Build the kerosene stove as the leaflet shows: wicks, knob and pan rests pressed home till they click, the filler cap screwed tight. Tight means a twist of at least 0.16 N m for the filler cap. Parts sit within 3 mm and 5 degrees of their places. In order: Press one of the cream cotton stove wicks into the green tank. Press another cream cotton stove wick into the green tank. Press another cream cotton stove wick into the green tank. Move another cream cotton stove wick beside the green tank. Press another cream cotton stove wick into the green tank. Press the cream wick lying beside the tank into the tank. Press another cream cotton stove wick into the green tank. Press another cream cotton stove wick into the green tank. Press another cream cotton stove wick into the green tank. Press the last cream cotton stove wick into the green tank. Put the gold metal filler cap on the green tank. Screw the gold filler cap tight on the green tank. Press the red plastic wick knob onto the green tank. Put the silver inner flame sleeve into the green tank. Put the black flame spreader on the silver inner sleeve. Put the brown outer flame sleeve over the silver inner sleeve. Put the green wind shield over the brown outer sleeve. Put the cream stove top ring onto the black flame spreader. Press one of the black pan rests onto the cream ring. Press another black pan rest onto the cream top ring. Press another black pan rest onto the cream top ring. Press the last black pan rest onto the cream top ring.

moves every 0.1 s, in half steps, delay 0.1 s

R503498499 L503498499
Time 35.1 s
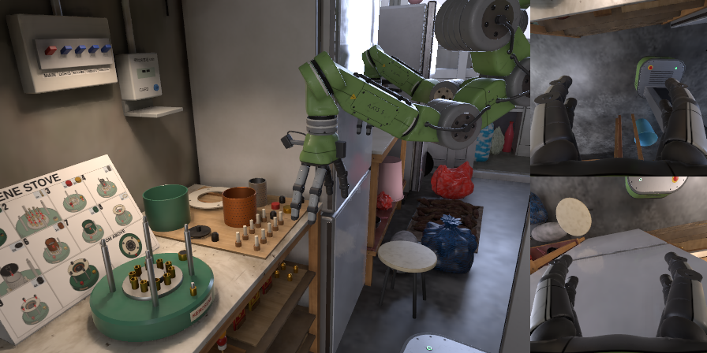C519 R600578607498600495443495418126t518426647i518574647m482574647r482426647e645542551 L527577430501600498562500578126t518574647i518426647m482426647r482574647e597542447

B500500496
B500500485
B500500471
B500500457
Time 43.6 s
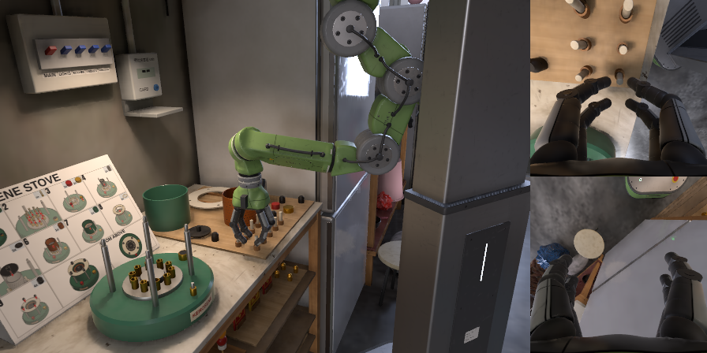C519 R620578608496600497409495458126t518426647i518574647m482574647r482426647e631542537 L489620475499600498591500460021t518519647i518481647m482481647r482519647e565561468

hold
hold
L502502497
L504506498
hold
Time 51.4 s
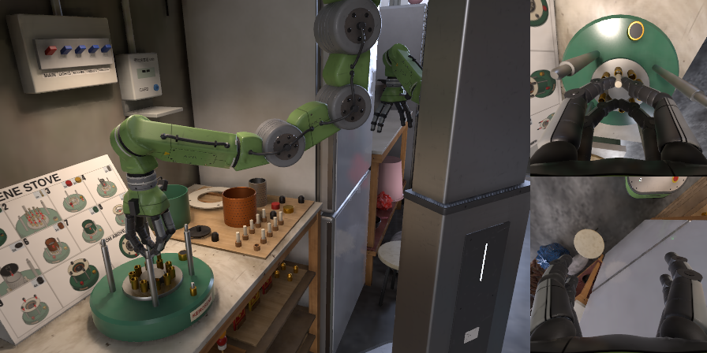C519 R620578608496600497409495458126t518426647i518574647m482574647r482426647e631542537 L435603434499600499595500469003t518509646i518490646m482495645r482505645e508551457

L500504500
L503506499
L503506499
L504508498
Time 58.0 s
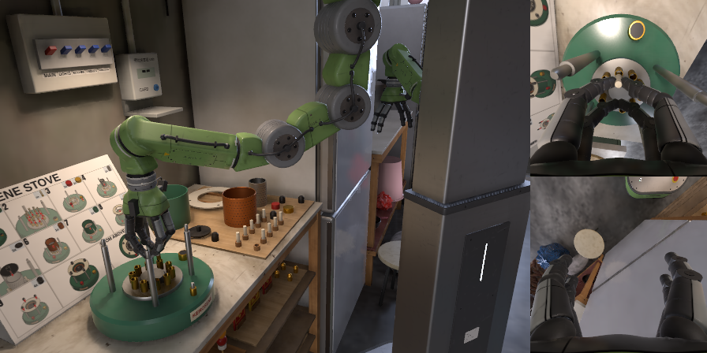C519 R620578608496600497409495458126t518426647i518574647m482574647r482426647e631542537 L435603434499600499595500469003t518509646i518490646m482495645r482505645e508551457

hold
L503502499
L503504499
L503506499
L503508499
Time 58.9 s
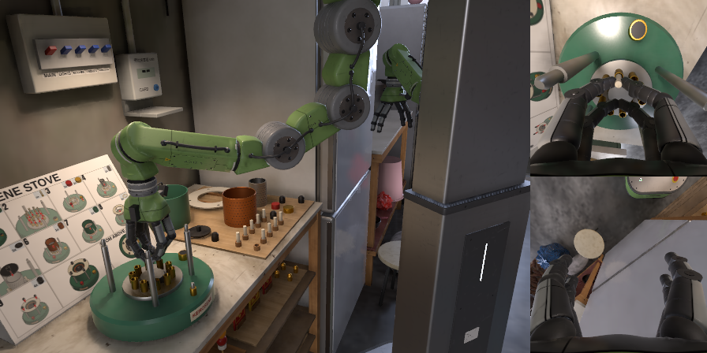C519 R620578608496600497409495458126t518426647i518574647m482574647r482426647e631542537 L435607434499600498595500469003t518509646i518490646m482495645r482505645e508553457

L503508499
L503504499
hold
hold
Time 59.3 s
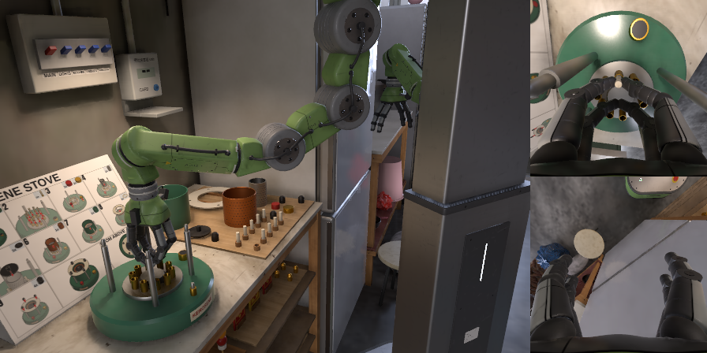C519 R620578608496600497409495458126t518426647i518574647m482574647r482426647e631542537 L435609434499600499595500469003t518509646i518490646m482495645r482505645e508553457

hold
L503500499
L503502499
hold
hold
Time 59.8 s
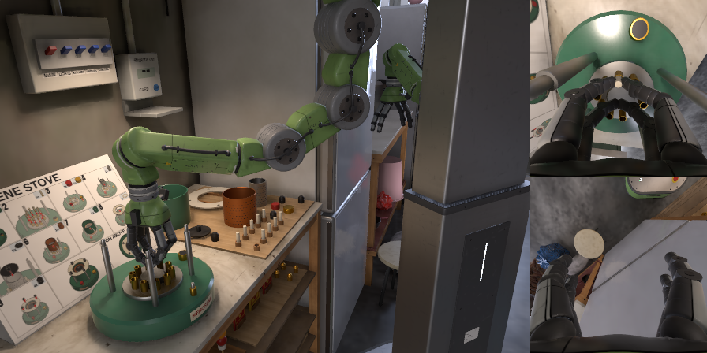C519 R620578608496600497409495458126t518426647i518574647m482574647r482426647e631542537 L435609434499600499595500469003t518509646i518490646m482495645r482505645e508553457

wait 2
L504500498
hold
Le497490501
hold
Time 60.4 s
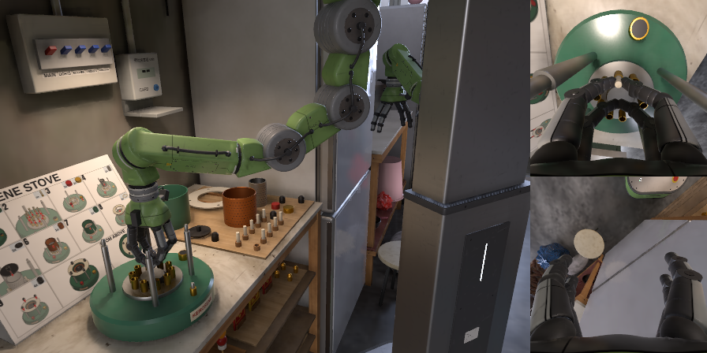C519 R620578608496600497409495458126t518426647i518574647m482574647r482426647e631542537 L435609434499600499595500469003t518509646i518490646m482495645r482505645e508553457

hold
L501500498
hold
L503500499
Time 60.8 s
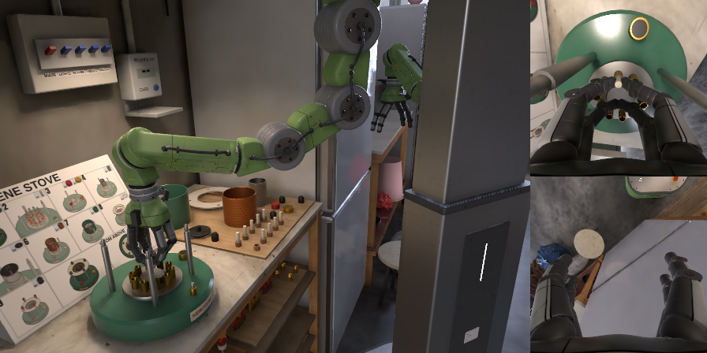C519 R620578608496600497409495458126t518426647i518574647m482574647r482426647e631542537 L435609434499600499595500469003t518509646i518490646m482495645r482505645e508553457

hold
hold
hold
L503500499
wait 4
L503502499
hold
hold
hold
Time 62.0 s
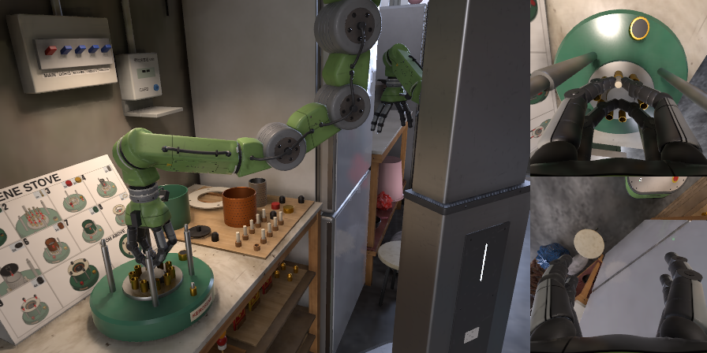C519 R620578608496600497409495458126t518426647i518574647m482574647r482426647e631542537 L435610434499600499595501469003t518509646i518490646m482495645r482505645e508553457

hold
L503504499
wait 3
L503506499
hold
L503506499
hold
hold
L503510499
L503512499
L503512499
hold
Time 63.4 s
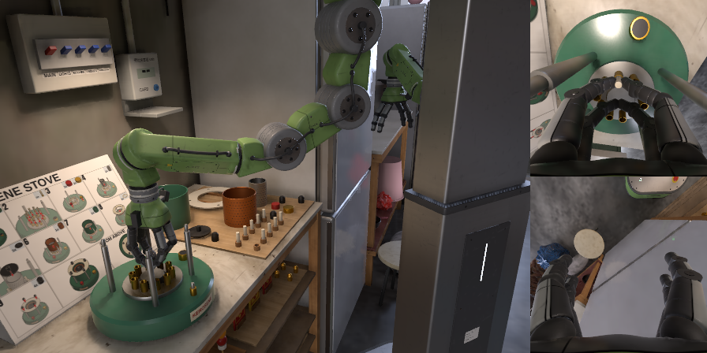C519 R621578608496600497409495458126t518426647i518574647m482574647r482426647e631542537 L435610434499600499595501469003t518509646i518490646m482495645r482505645e508553457

hold
L503516499
L503518499
Li500533480
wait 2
L502520501
L503522499
L503522499i500534479
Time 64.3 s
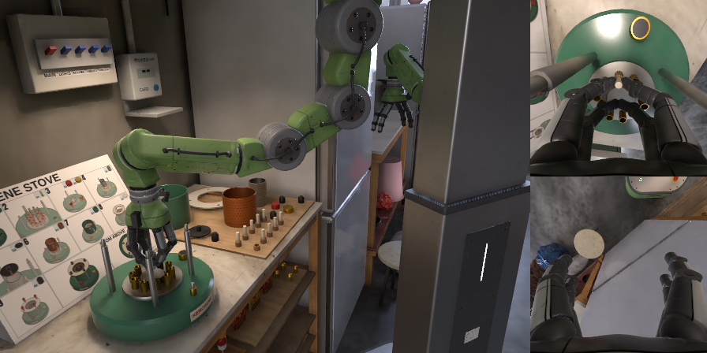C519 R621578608496600497409495458126t518426647i518574647m482574647r482426647e631542537 L435610434498600499595501469003t518509646i518490646m482495645r482505645e508553456

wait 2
L503518499
L503514499
L503510499
L503508499
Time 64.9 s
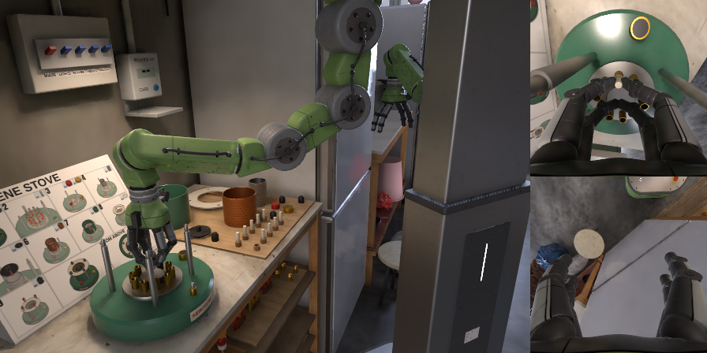C519 R621578608496600497409495458126t518426647i518574647m482574647r482426647e631542537 L435610434499600499595501469003t518509646i518490646m482495645r482505645e508553456

L503504499
L503502499
L503502499
hold
hold
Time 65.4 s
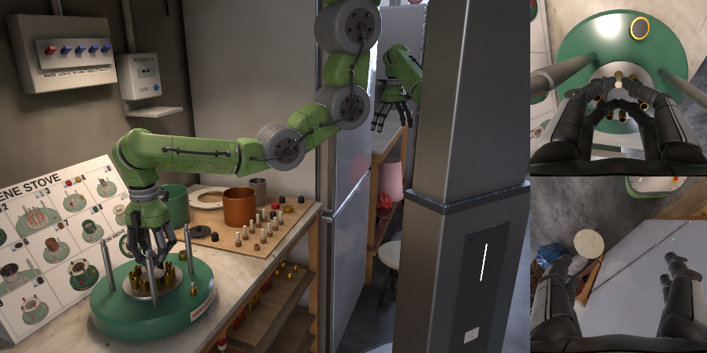C519 R620578608496600497409495458126t518426647i518574647m482574647r482426647e631542537 L435610434499600499595500469003t518509646i518490646m482495645r482505645e508553457

L503500499
hold
L501500498
hold
hold
L503498499
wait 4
L503496499
hold
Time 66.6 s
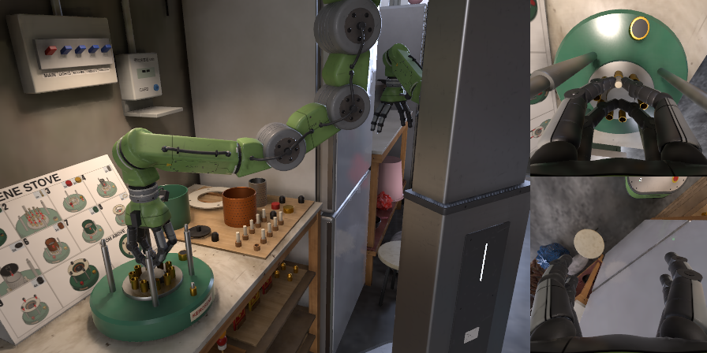C519 R620578608496600497409495458126t518426647i518574647m482574647r482426647e631542537 L435609434499600498595500469004t518510646i518490646m482495645r482505645e508553457

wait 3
Lt500487494i500519491m500516491r500484491
Lt500501500i500501500m500501500r500499500
Li500499500m500499500r500501500
Lt500501500i500499500m500499500r500501500
Lt500501499i500499499m500499499r500501499
Lt500502499i500498499m500498499r500502499
Lt500505499i500495499m500493500r500507500
Lt500504500i500495500m500492501r500508501
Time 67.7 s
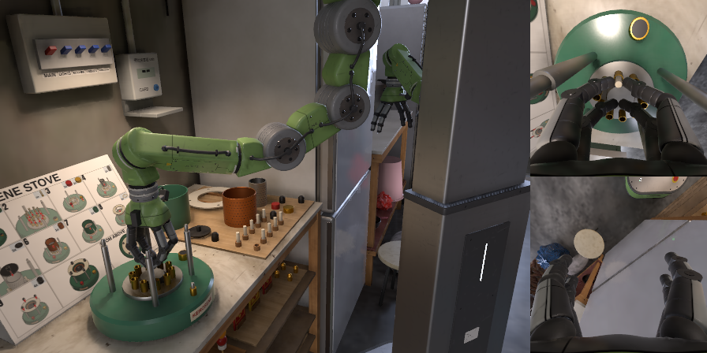C519 R620578608496600497409495458126t518426647i518574647m482574647r482426647e631542537 L435609434499600499595500469012t518514646i518486646m482490645r482510645e508553457

Lt500502501i500498501
hold
Lm500498501r500502501
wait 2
L501480498t500501500
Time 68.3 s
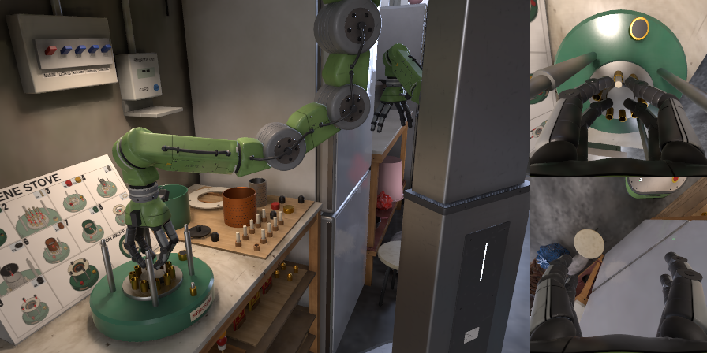C519 R620578608496600497409495458126t518426647i518574647m482574647r482426647e631542537 L435609434499600499595500469016t518516647i518483647m482484647r482516647e508553457

L503460499
L503440499
L505426503500502500500
L519428520500512500500
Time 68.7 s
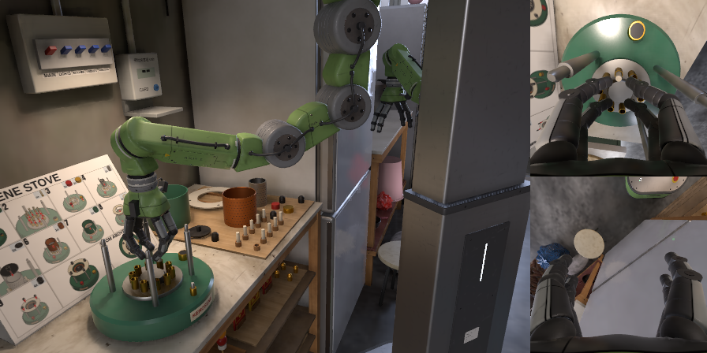C519 R620578608496600497409495458126t518426647i518574647m482574647r482426647e631542537 L435600434499600498595501469017t518517647i518484647m482484647r482516647e508549457

L534440538501522498500
L545454551499530497500
L548468557499534497500
L550478561501534498500
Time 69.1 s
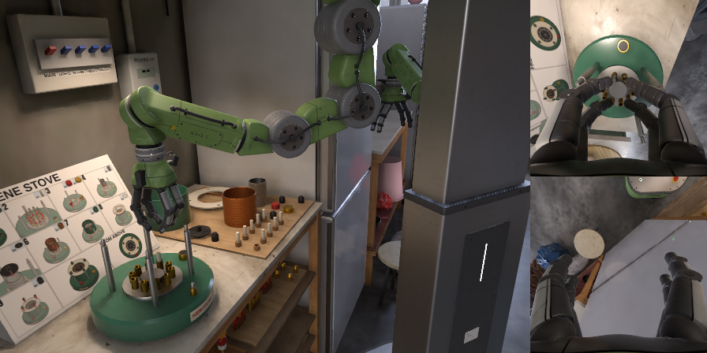C519 R620578608496600497409495458126t518426647i518574647m482574647r482426647e631542537 L441589441498600498590501456017t518517647i518484647m482484647r482516647e513546460

L549482563501534498500
L549500563501534498500
L550518561501536498500
L549532560501536498500
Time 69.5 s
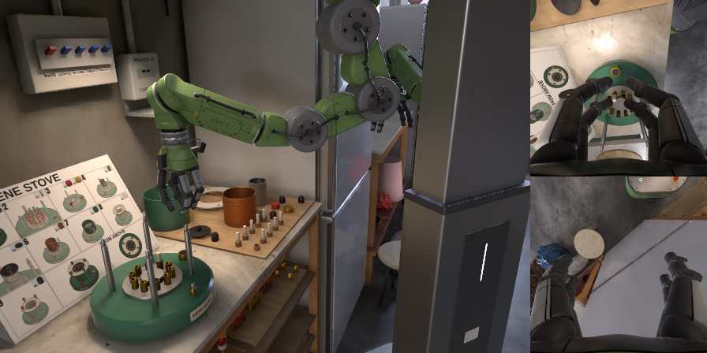C519 R620578608496600497409495458126t518426647i518574647m482574647r482426647e631542537 L453586456498600498574501433017t518517647i518484647m482484647r482516647e527547467

L549538560501534498500
L550542558501534498500
L550542558501534498500
L550542558501534498500
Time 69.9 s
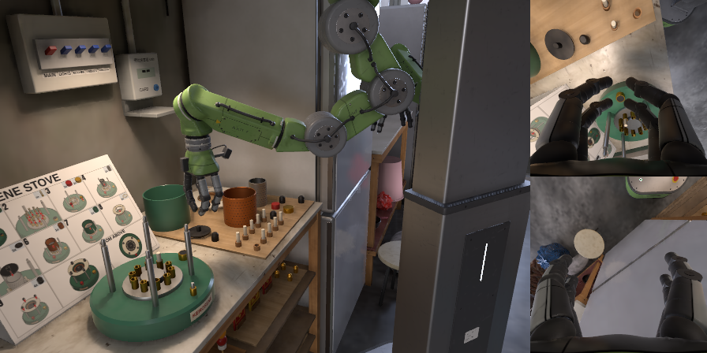C519 R620578608496600497409495458126t518426647i518574647m482574647r482426647e631542537 L463595469498600499554500416017t518517647i518484647m482484647r482516647e538551469

L548544557503534499500
L541556549503530499500
L533568539500522500500
L519570523500512500500
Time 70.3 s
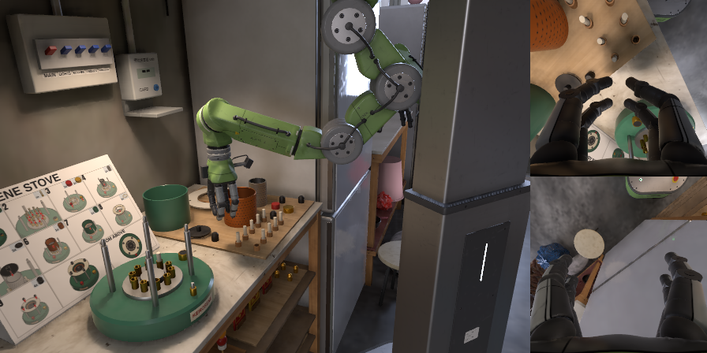C519 R620578608496600497409495458126t518426647i518574647m482574647r482426647e631542537 L472606481498600499533500406017t518517647i518484647m482484647r482516647e547557469

L508564507
L501548498
L501534498502500501500
L501516498
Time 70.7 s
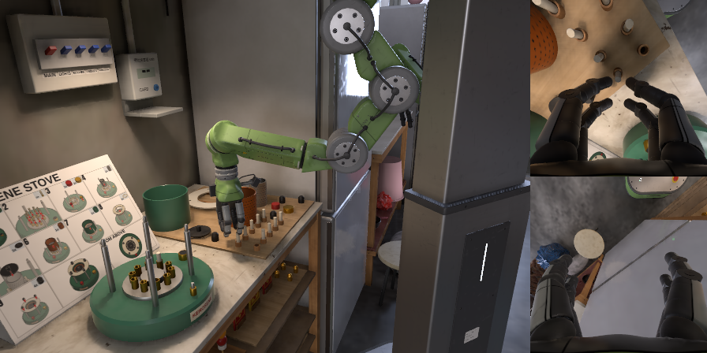C519 R620578608496600497409495458126t518426647i518574647m482574647r482426647e631542537 L474618483499600499530500405017t518517647i518484647m482484647r482516647e548561469

hold
hold
hold
hold
hold
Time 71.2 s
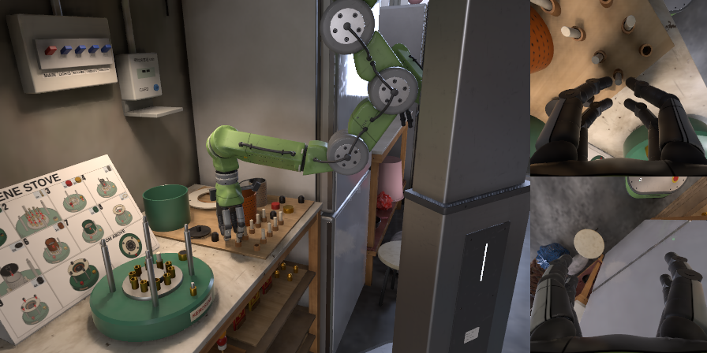C519 R620578608496600497409495458126t518426647i518574647m482574647r482426647e631542537 L474620483498600500530500405017t518517647i518484647m482484647r482516647e549561469

L499500497
hold
hold
L500500500
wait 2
L501502498
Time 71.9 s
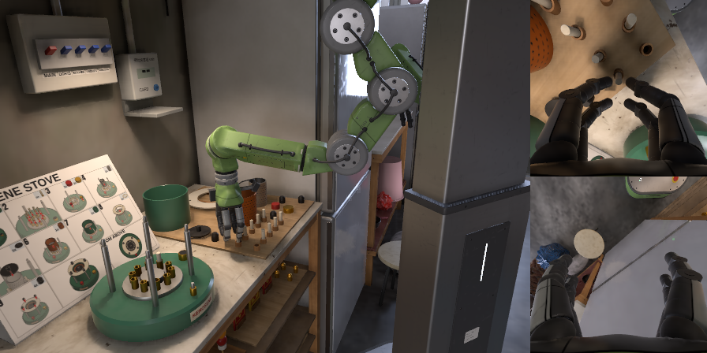C519 R620578608496600497409495458126t518426647i518574647m482574647r482426647e631542537 L474620483498600500530500405017t518517647i518484647m482484647r482516647e548561469

L501506498
L501510498
L501510498
hold
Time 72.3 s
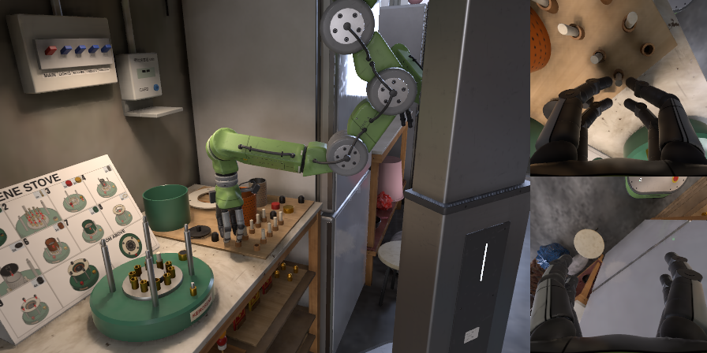C519 R620578608496600497409495458126t518426647i518574647m482574647r482426647e631542537 L474622483498600500530500405017t518517647i518484647m482484647r482516647e548562469

hold
hold
Lt500495500i500506500m500505500r500495500
hold
Lt500495500i500506500m500506500r500494500
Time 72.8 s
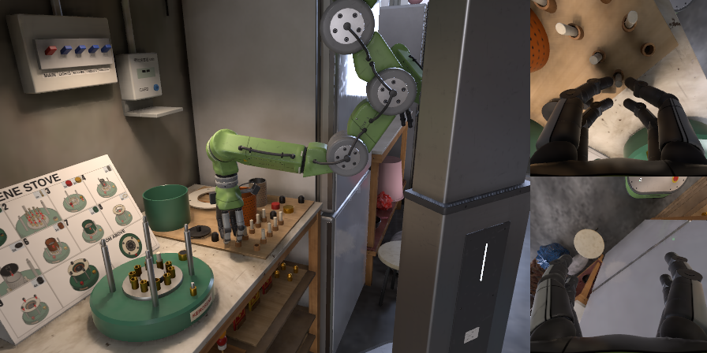C519 R620578608496600497409495458126t518426647i518574647m482574647r482426647e631542537 L474622483498600500530500405012t518514647i518486647m482486647r482514647e548562469

Lt500495500i500506500m500506500r500494500
Lt500499500i500501500m500506500r500494500
Li500501499m500506500r500494500
Lt500493497i500511495m500507496r500493496
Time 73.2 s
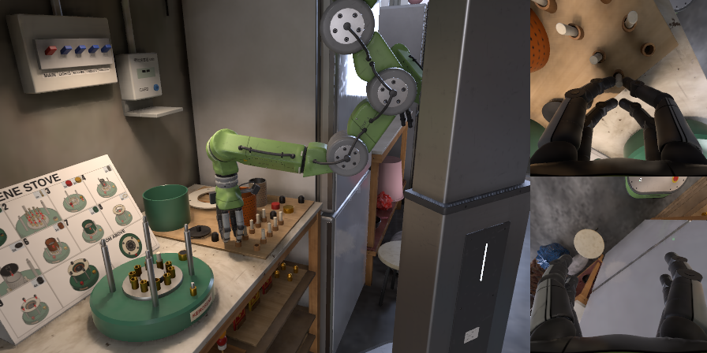C519 R620578608496600497409495458126t518426647i518574647m482574647r482426647e631542537 L474622483498600500530500405008t518512647i518488648m482493647r482507647e548562469

Lt500483492i500524488m500519488r500481488
Lt500476487i500534480m500529480r500471480
Lt500475486i500536478m500531480r500469480
Lm500530480r500470480
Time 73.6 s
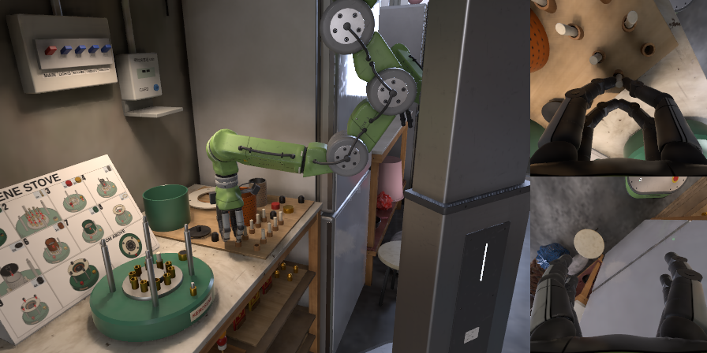C519 R620578608496600497409495458126t518426647i518574647m482574647r482426647e631542537 L474622483498600500530500405003t518510646i518491647m482495645r482505645e548562469

L500496500i500535478
L500490500
L501482498
L501474498
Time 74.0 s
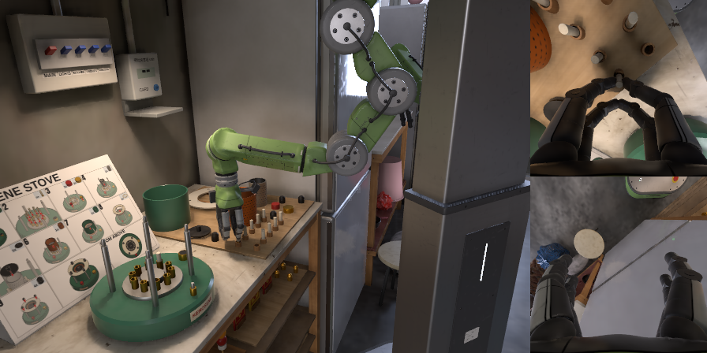C519 R620578608496600497409495458126t518426647i518574647m482574647r482426647e631542537 L474620483498600500530500405003t518510646i518491647m482495645r482505645e548561469

L501466498
L501462498
L495452493
L486438480
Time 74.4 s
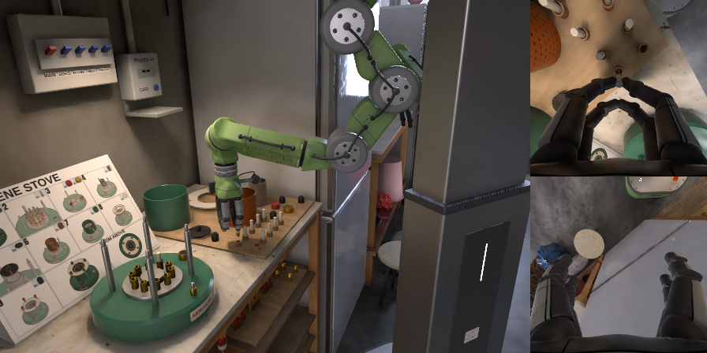C519 R620578608496600497409495458126t518426647i518574647m482574647r482426647e631542537 L473612482498600500530500405003t518510646i518491647m482495645r482505645e548559469

L478430467
L471430458
L464440447
L455458433
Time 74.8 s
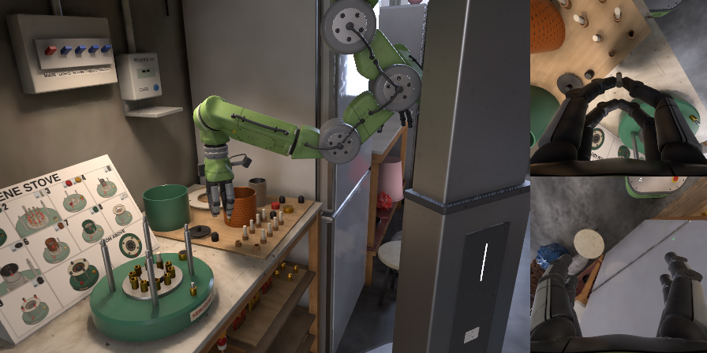C519 R620578608496600497409495458126t518426647i518574647m482574647r482426647e631542537 L467597474498600500530501405003t518510646i518491647m482495645r482505645e541553469

L450474426
L447480424
L447482424
L447482424
